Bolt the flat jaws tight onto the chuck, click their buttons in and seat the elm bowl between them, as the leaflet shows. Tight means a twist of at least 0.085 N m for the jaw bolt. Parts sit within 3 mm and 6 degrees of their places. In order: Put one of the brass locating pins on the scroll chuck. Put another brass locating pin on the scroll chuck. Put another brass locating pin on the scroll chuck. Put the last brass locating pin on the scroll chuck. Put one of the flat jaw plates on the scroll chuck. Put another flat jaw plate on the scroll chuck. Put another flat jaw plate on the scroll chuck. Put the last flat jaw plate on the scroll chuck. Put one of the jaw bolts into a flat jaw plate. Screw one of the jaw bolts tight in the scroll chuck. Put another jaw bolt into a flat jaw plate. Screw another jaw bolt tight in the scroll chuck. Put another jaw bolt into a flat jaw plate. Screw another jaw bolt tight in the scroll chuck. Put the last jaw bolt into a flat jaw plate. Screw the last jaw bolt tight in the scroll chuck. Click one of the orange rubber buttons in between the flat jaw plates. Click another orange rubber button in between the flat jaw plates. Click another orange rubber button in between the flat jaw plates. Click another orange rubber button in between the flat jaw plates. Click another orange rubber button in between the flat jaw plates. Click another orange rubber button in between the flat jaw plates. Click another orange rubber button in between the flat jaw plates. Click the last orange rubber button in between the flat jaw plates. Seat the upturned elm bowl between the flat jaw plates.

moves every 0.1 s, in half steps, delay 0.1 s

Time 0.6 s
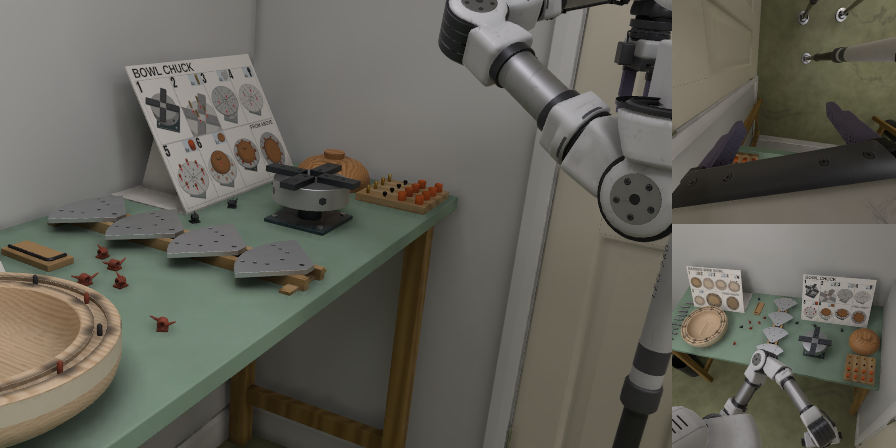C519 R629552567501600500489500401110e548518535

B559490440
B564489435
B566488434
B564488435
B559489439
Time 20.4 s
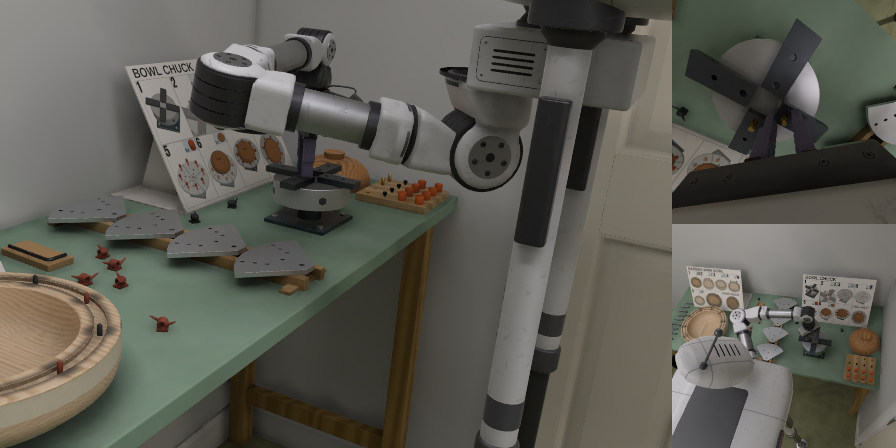C519 R492595591500600501531501405022e465544505

R503500501
hold
R500500500
hold
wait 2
R505478504
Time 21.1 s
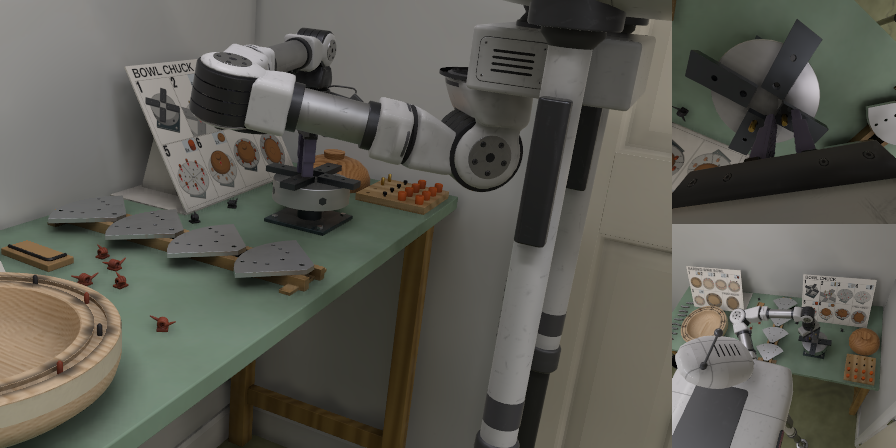C519 R492595591500600501531501405022e465544505

R510460515
R528460544
R549478574
R561492597
R566498601
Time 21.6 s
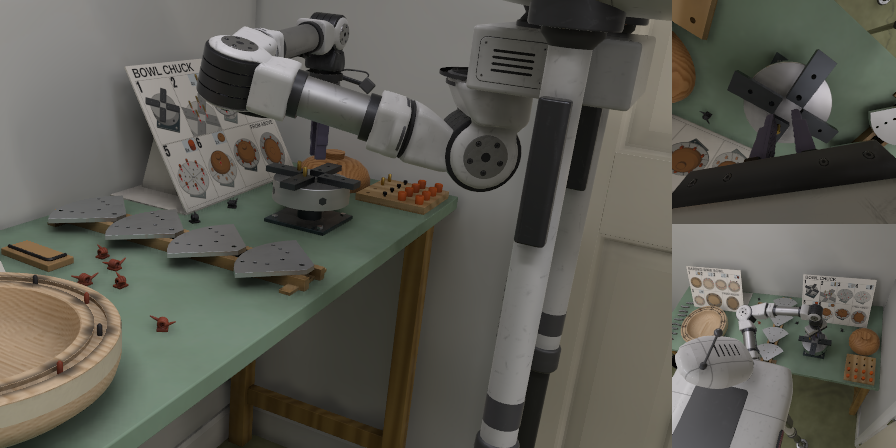C519 R501588605500600501531501405022e466538522

R566498601
R566500601
R566502601
R566502601
R566502601
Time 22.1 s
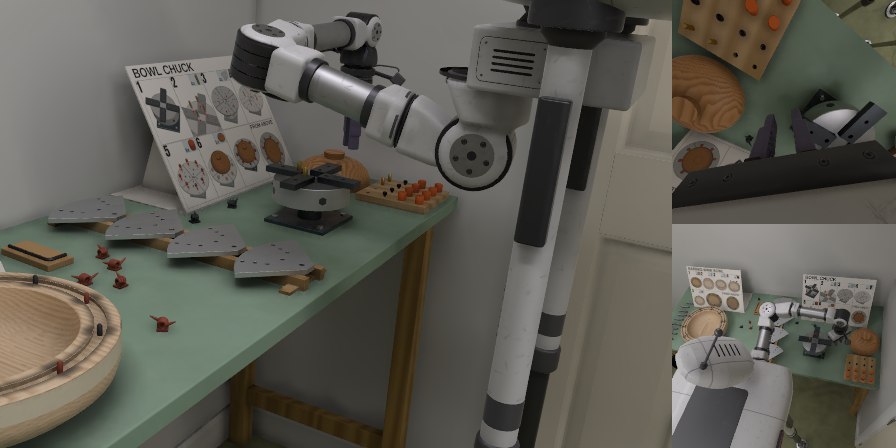C519 R518588631500600500531500405022e476536551

R565506599
R564518597
R561534592
R551560577
R537580557
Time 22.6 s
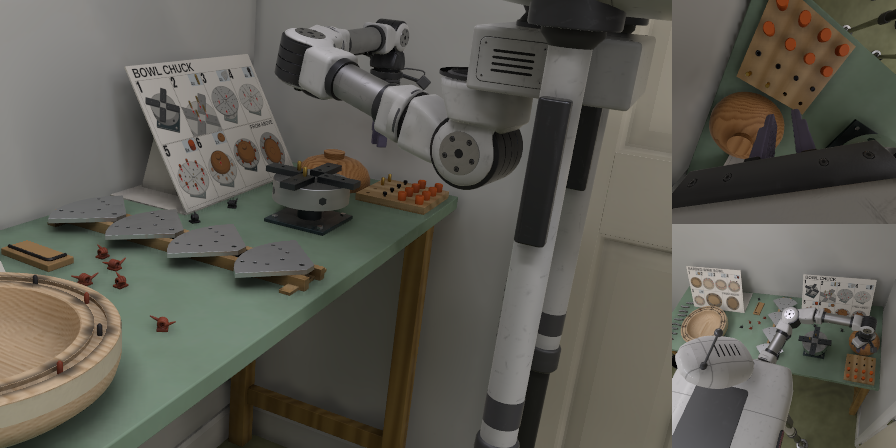C519 R533594655500600501531501405022e492540574

R520582533
R507566512
R499538503
hold
R498502501500500500500
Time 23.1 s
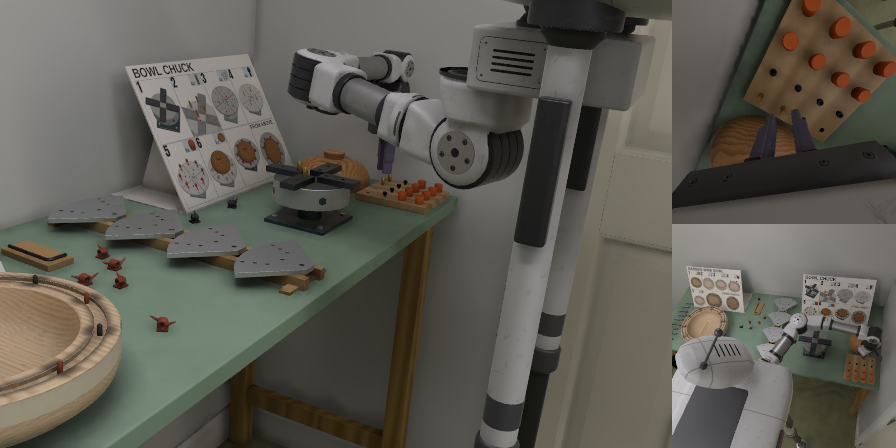C519 R536607659500600501531501405022e494547578

hold
hold
R500508500
R500516500
R500522500
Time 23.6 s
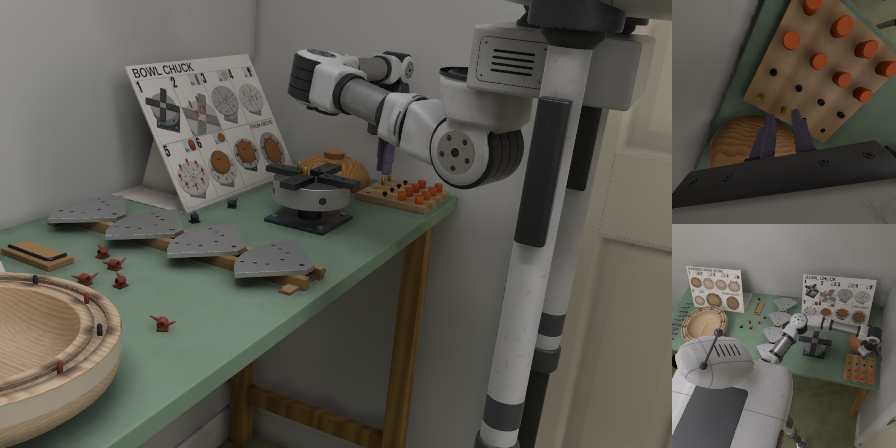C519 R536609659500600501531501405022e494548578

R500522500
R500522500
R500520500
R501512502
hold
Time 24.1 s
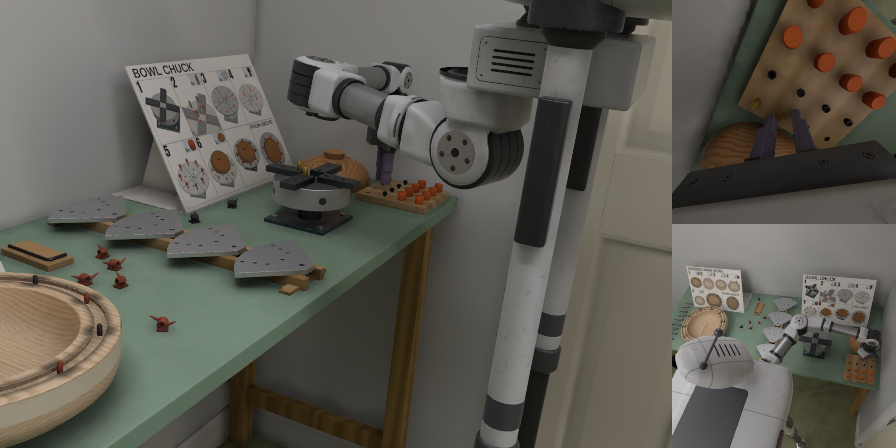C519 R536614659500600501531501405022e494550578

R500500500
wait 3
R502500499500500500478
hold
R500500500
hold
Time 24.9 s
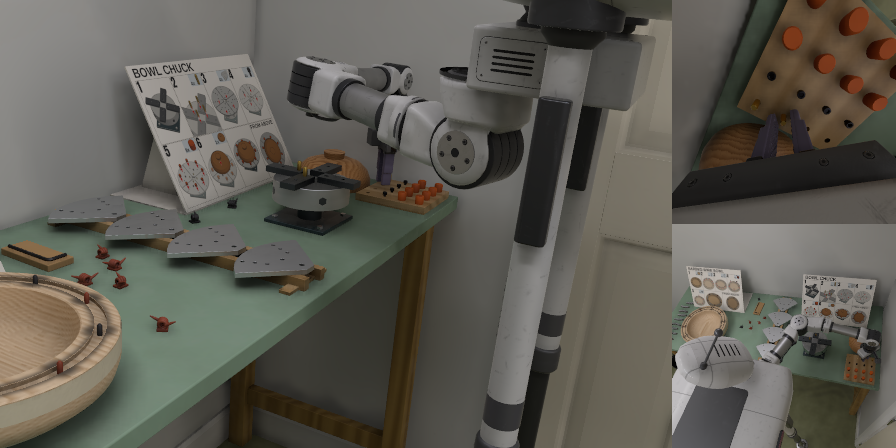C519 R536614659500600501531501405007e494550578

hold
hold
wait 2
R500484500
R500466500
R498440496e497480495
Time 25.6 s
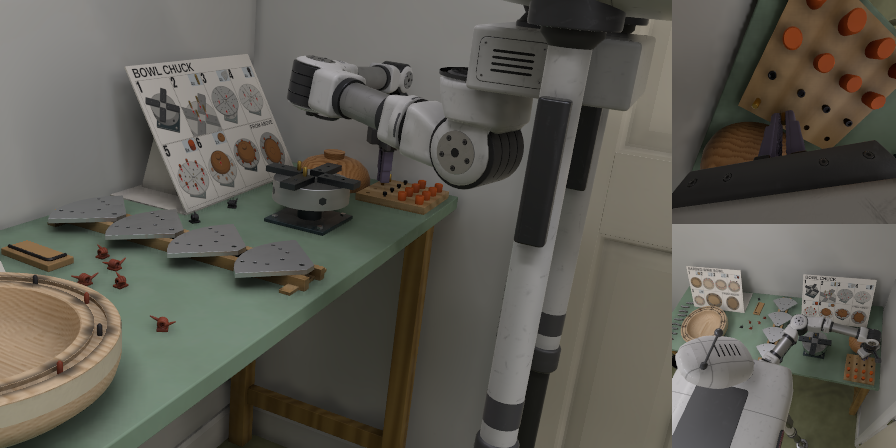C519 R536611659500600501531501405007e494549578

R494422492e495472491
R485406481e491454482
R478402467e482446471
R464412445e462456450
R450434427e448466433
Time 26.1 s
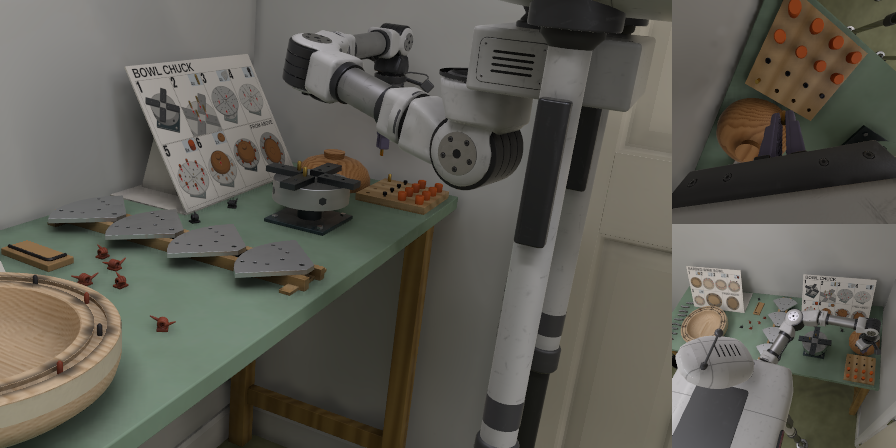C519 R531589652500600501531502405007e490538572

R440462414
R436482407
R435494403
R435500403
R435502403
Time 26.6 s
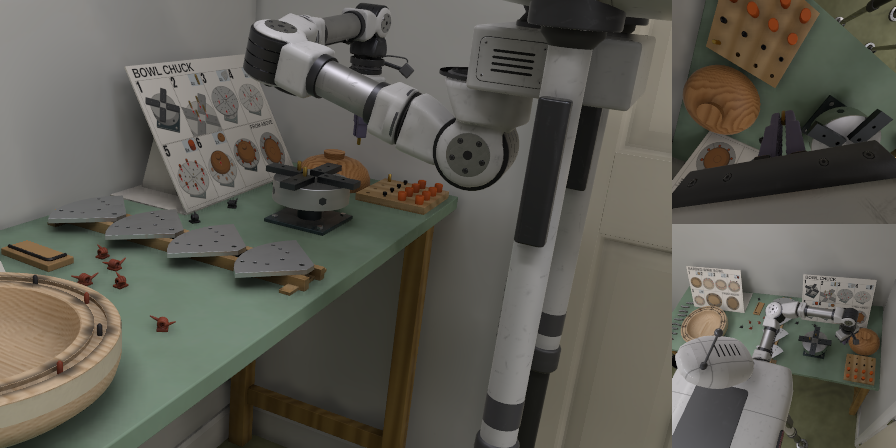C519 R516583629500600501531502405007e475535548

R435502403
R436504405
R439510412
R457524437
R476532463
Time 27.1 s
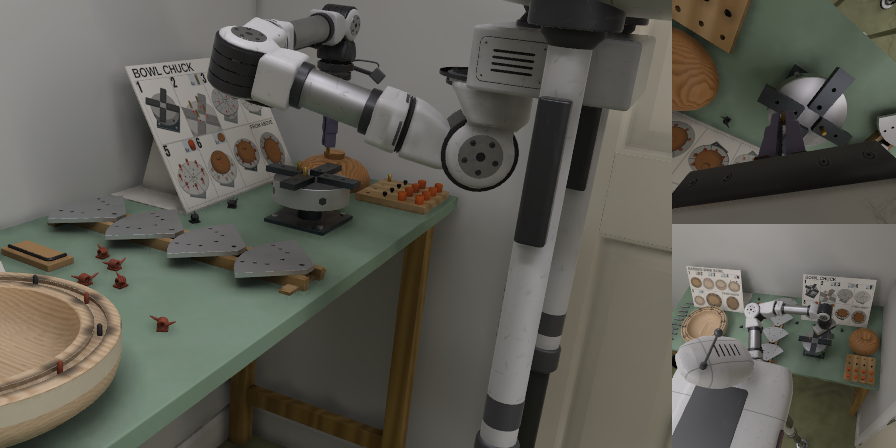C519 R501585606500600501531501405007e467538523

R490526485
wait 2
R500500500
hold
R500506500
R500512500
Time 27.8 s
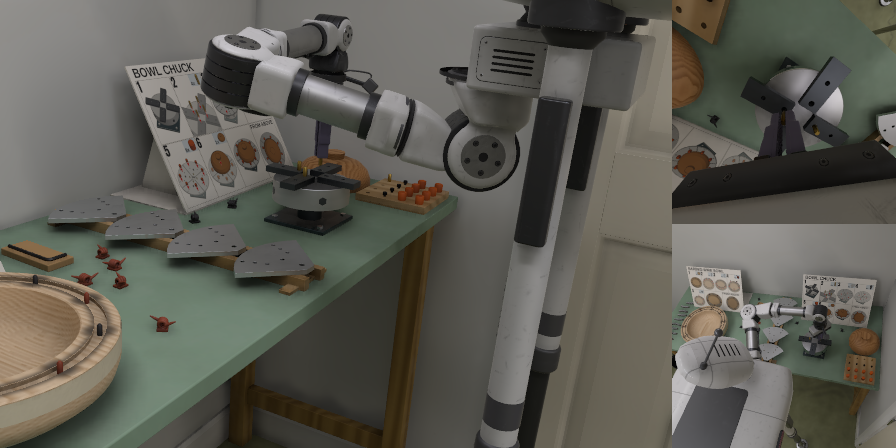C519 R499589605500600501531501405007e466539521

R500514500
R500510500
R500508500
R500508500
hold
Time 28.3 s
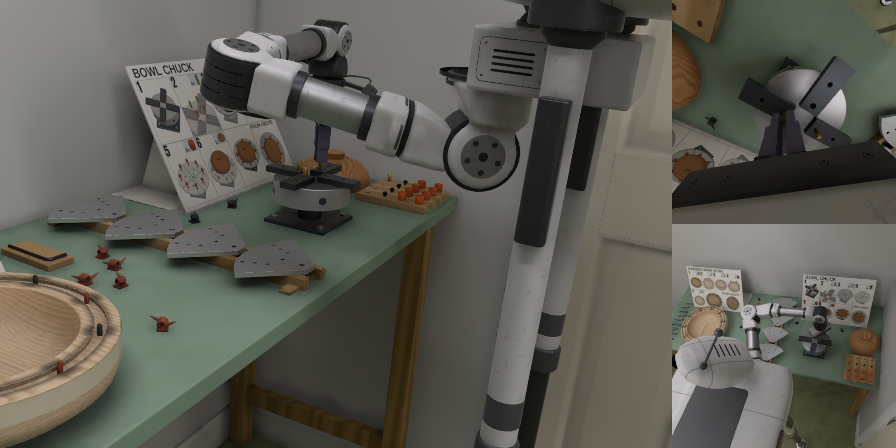C519 R499592604500600501531501405007e466541521

hold
hold
R500506500
R501512502
R501512502
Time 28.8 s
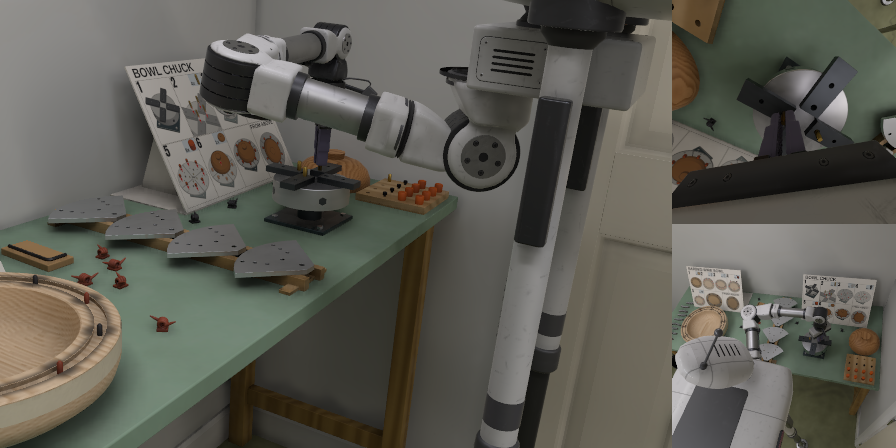C519 R499593605500600501531501405007e466541521

R500510500
hold
hold
R500504500500500500515
hold
hold
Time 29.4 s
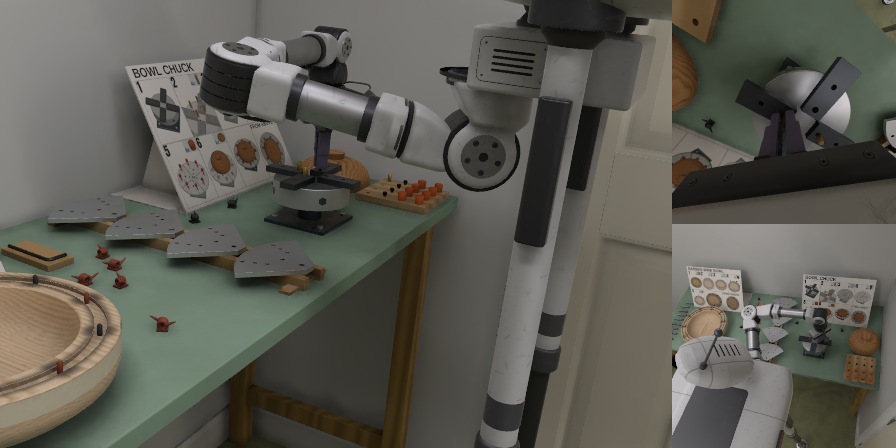C519 R499594605500600501531501405007e465542521

hold
hold
R500498500
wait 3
R502480504
R507462510
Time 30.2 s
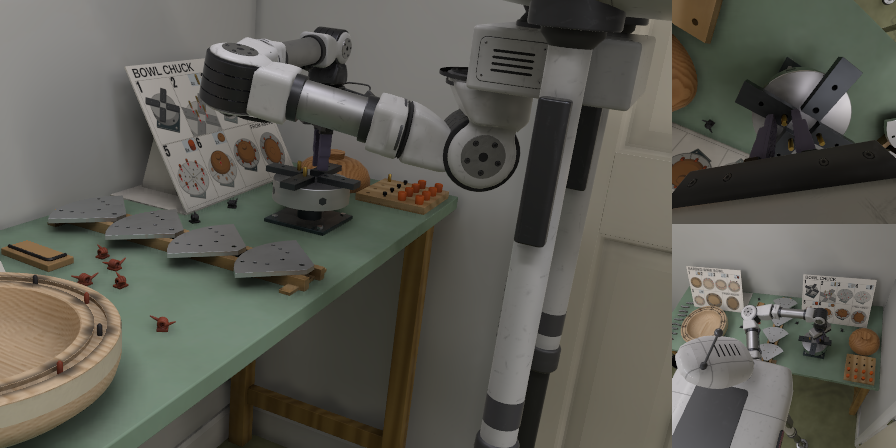C519 R499594605500600501531501405022e466541521

R525462539501500497500
R544476569502500495500
R558490591502502492500
R563498596502500492500
R564500595504500491500
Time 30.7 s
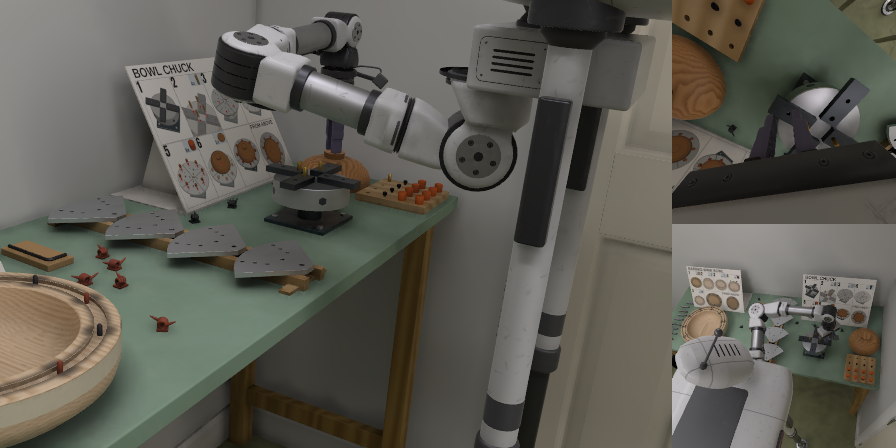C519 R509587620504600502530501405022e470539539

R564500595504500491500
R564502597503500489500
R564502597503500489500
R564504597505500488500
R563508596506500490500
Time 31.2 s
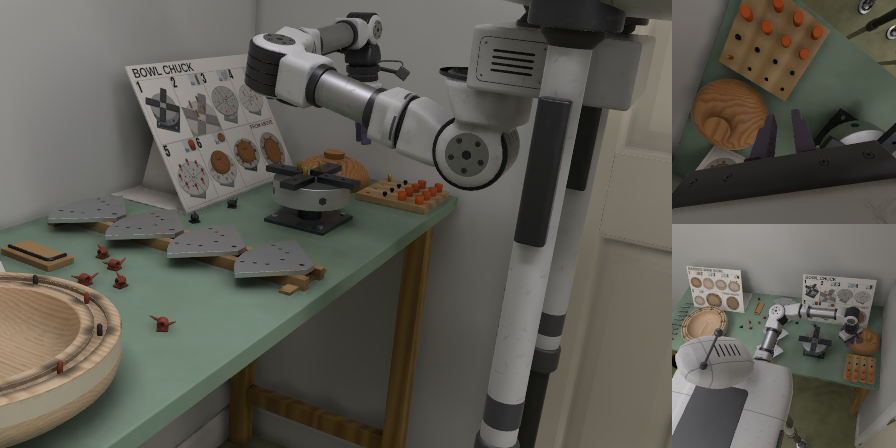C519 R525587644513599504530500405022e481541563

R561522592504500491500
R558540587504500491500
R547564570504500491500
R532578551503500494500
R517576527
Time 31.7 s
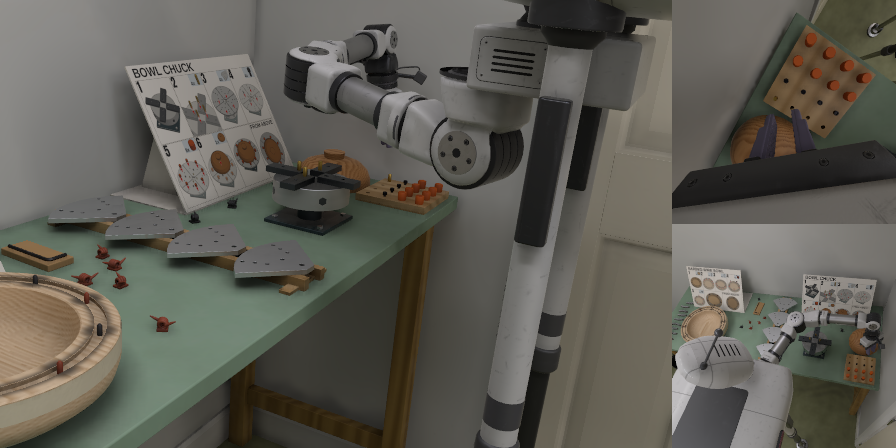C519 R539597665521598507530500405022e494550578

R507560512
R499534503
hold
hold
hold
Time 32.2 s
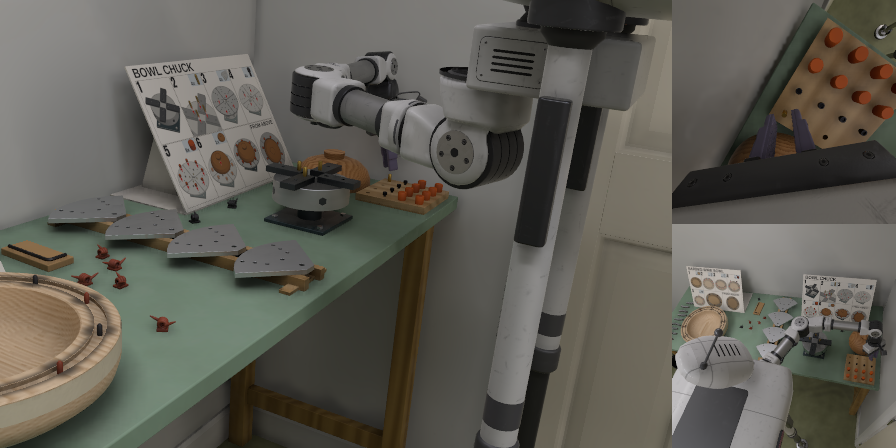C519 R540607668521597508530501405022e495554579

R500512500
R500524500
R500532500
R500530500
R500520500
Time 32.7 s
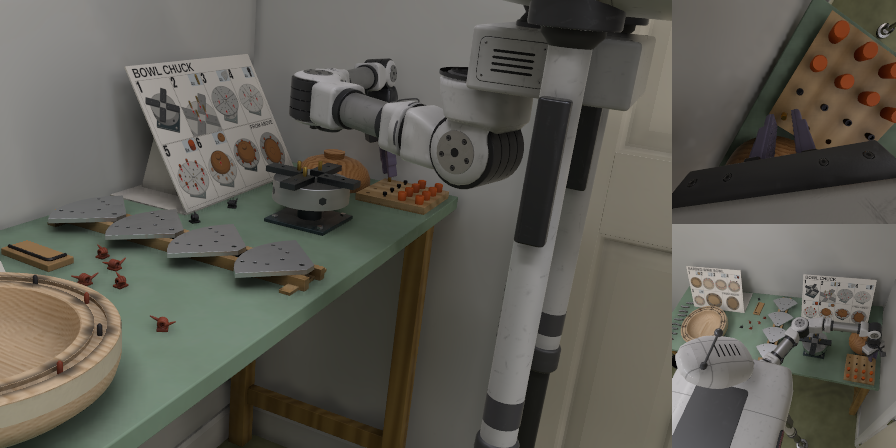C519 R540612668521597508530501405022e495557579

hold
hold
hold
R500500500500500500478
hold
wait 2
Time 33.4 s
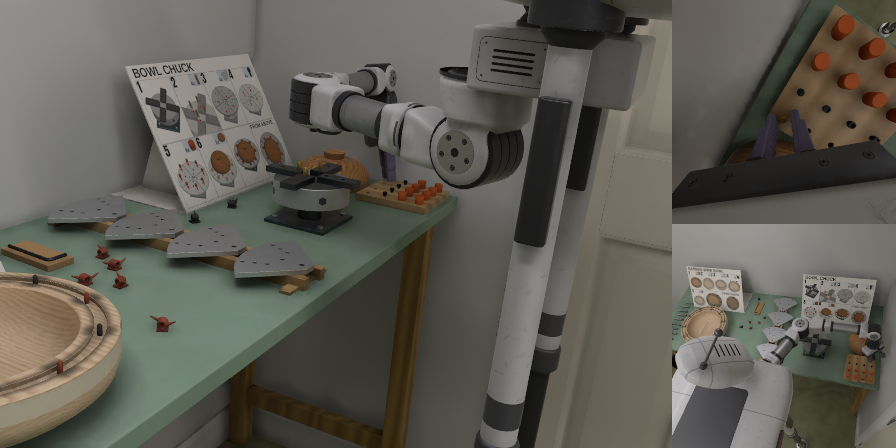C519 R540613668521597508530501405007e495557579

hold
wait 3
R500482500
R500462500
R498436496
R494418489
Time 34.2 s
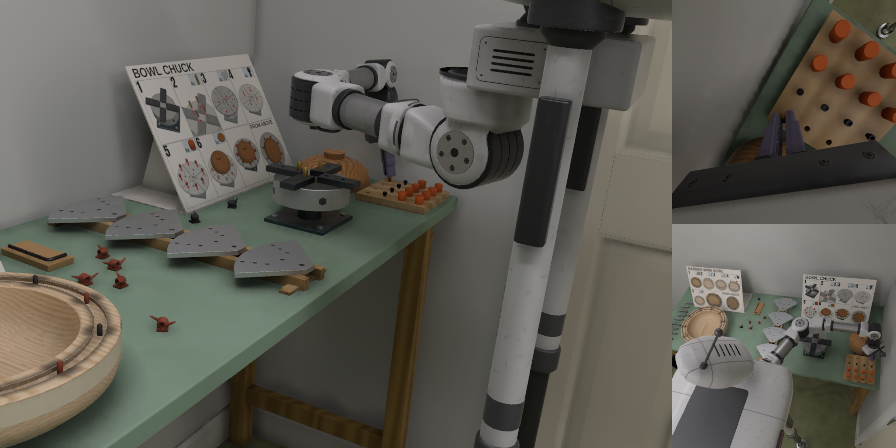C519 R540608668521597508530501405007e495554579

R486402474
R476400456
R464416433e452466444
R454442414e439480428
R447468401499500498500
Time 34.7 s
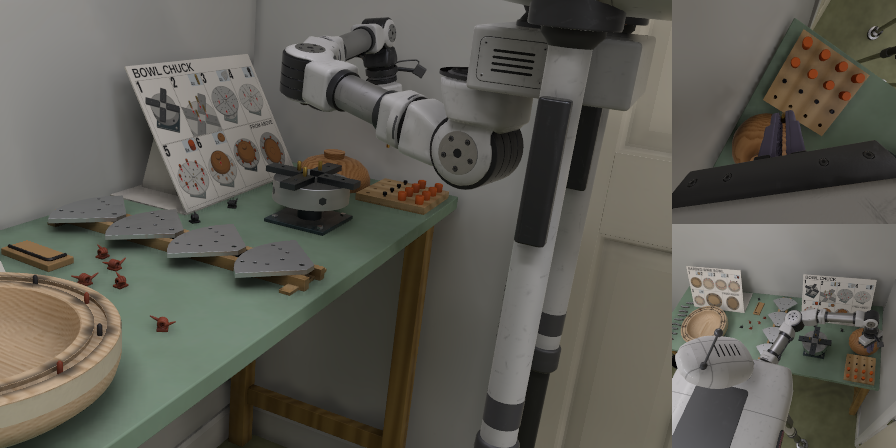C519 R534586657521597508530502405007e485544568

R443486394
R444498392
R444502392
R442502392
R442502392
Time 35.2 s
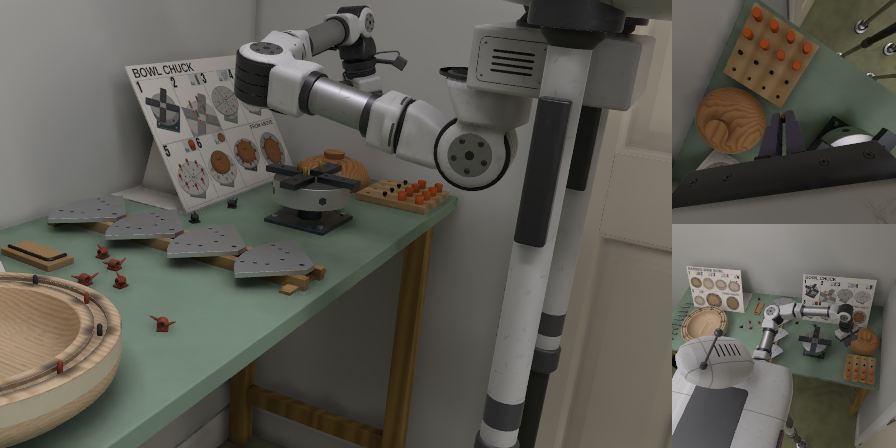C519 R521583630522597508530501405007e470544542

R444500392
R444502392
R443504394500500500500
R447510401
R462524425
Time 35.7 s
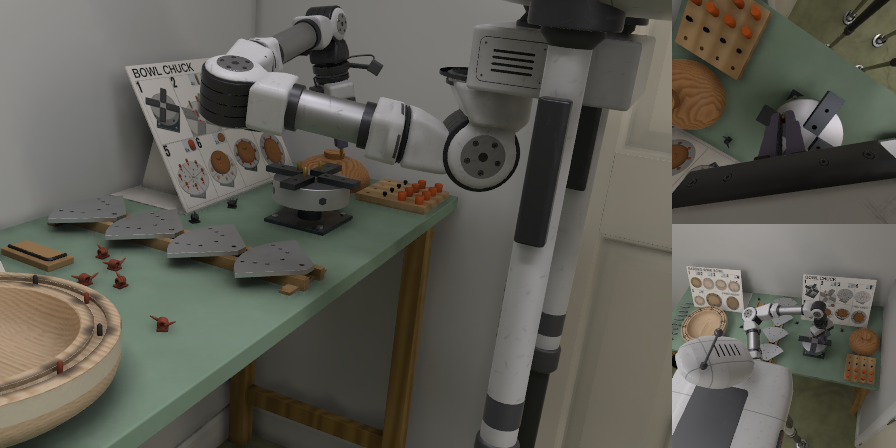C519 R506584603521597509531502405007e464548512

R478534455
R490526481
hold
hold
hold
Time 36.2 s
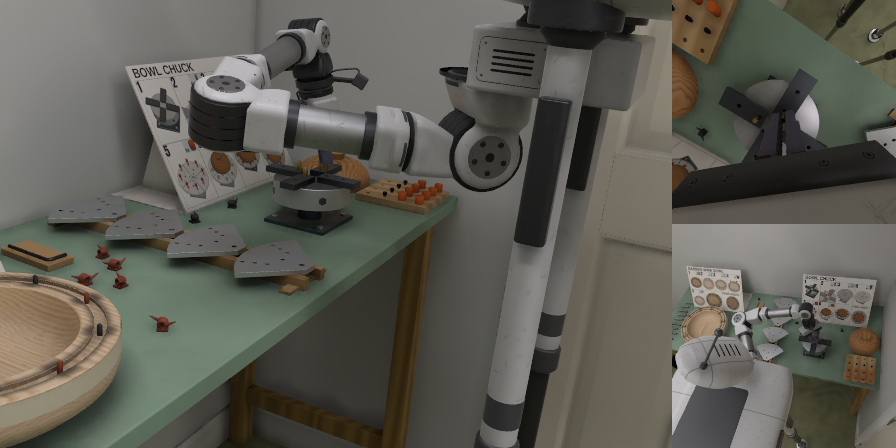C519 R502589594522597508530501405007e464552505

R501508502
R501514502
R501514502
R501510502
R500508500
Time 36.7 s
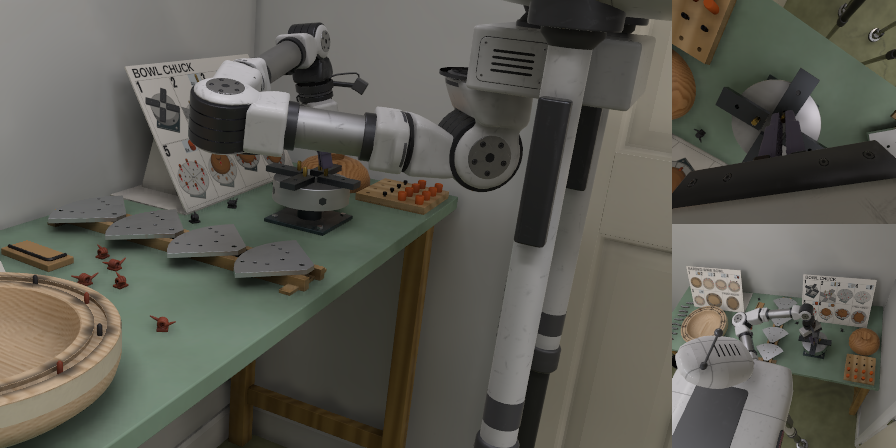C519 R503591594522597508530501405007e464553505

R500510500
hold
hold
hold
R498506501
R498510501
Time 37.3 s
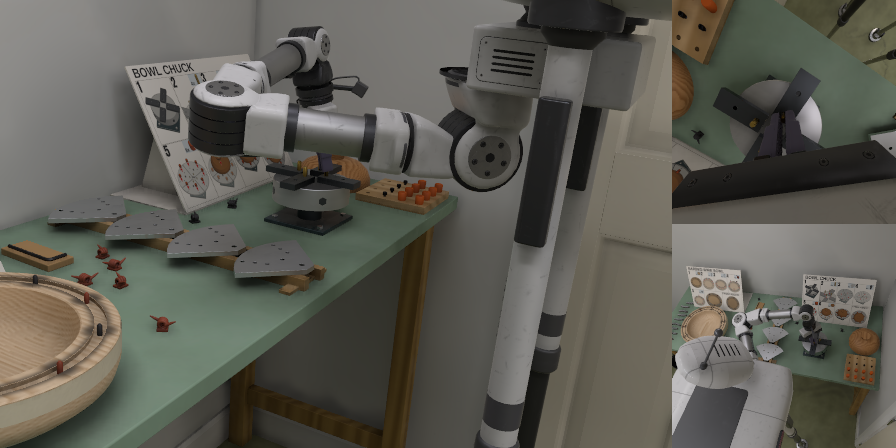C519 R503592594522597508531501405007e464554505

R498512501
R498510501
hold
hold
R498508501500500500515
hold
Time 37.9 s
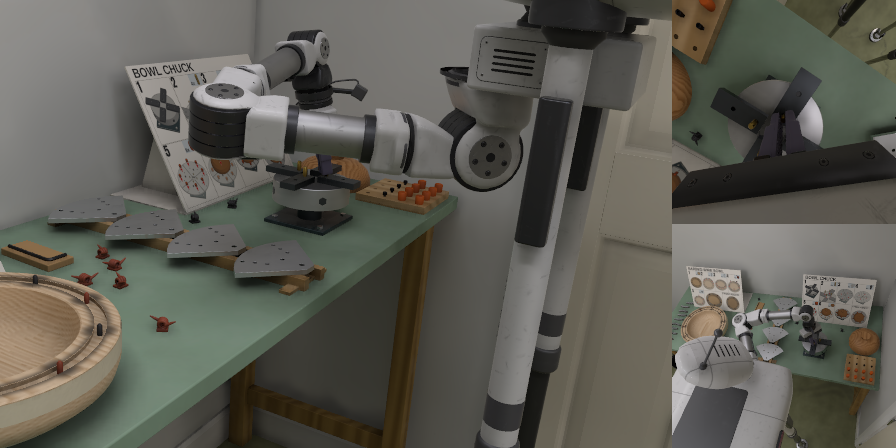C519 R503594594522597508530501405007e464555505

hold
R500506500
R502500499
hold
hold
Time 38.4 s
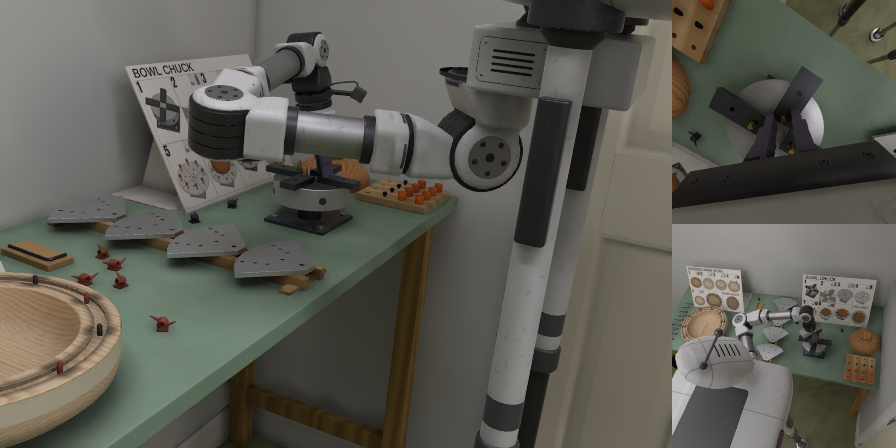C519 R502595595522597508530501405022e464555505

hold
R500496500
R500482500e499486503
R500464500e499468503
R500452500e499452503
R500448500e500448500
R500448500e501448502
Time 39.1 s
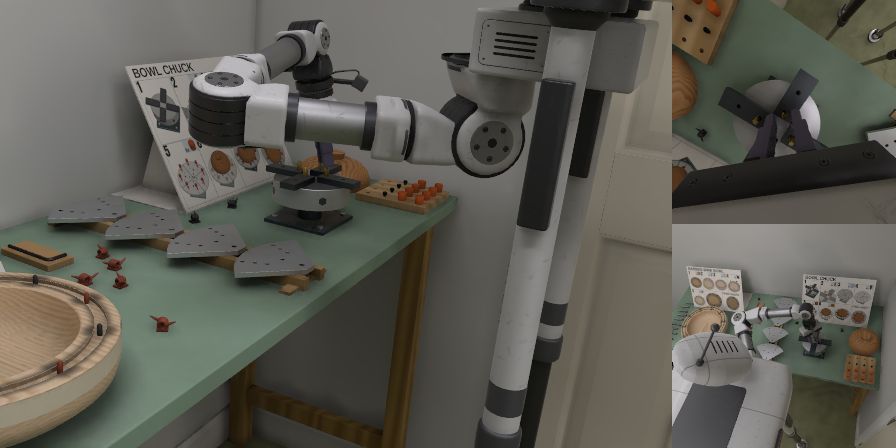C519 R503587594522597508530501405022e464546505

R500456500e500458500
R500472500e500470500
hold
hold
hold
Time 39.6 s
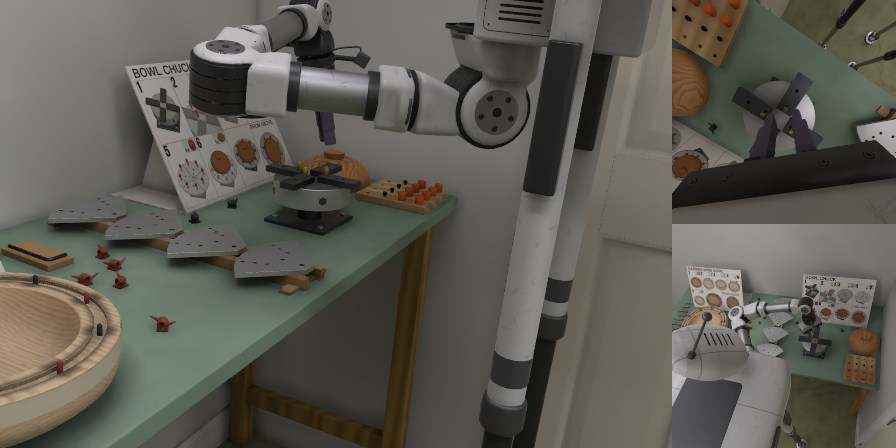C519 R502579595522597508530501405022e464540505

hold
hold
B499501500
B499505500
B499512500
B500520500
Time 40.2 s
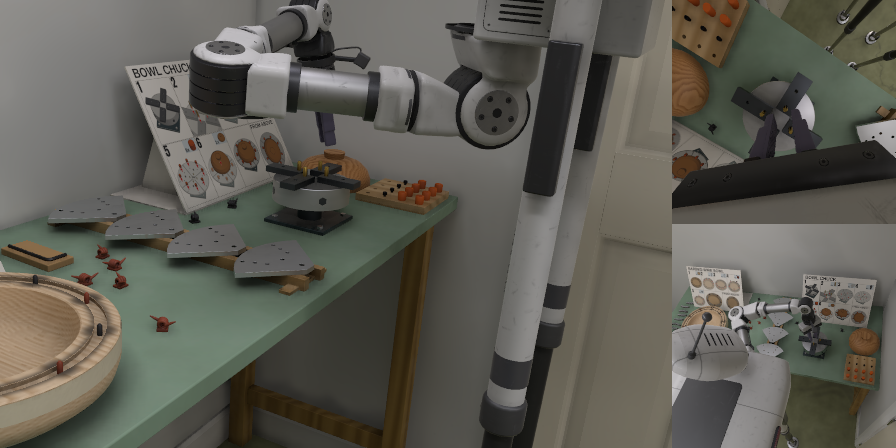C519 R502579594522597508530501405022e463540503

B499527500
B499532500
B498536500
B499540500
B499542500
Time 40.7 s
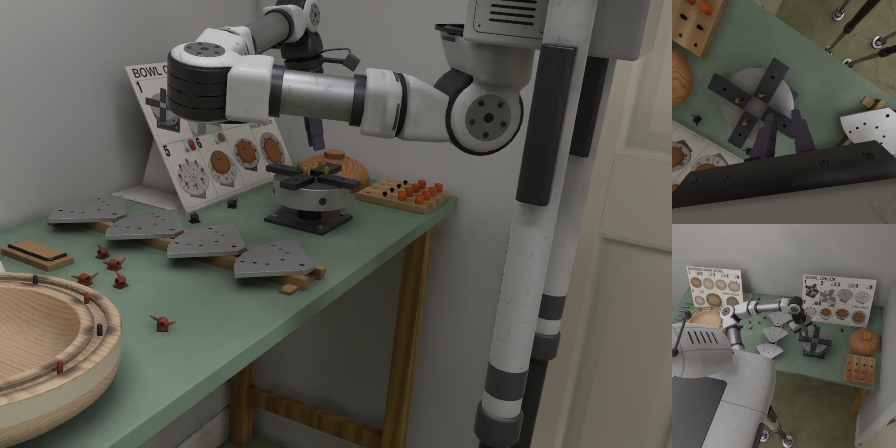C519 R496579580522597508530501405022e456540488

B499543500
B498542501
B498540500
B498536500
B499531500
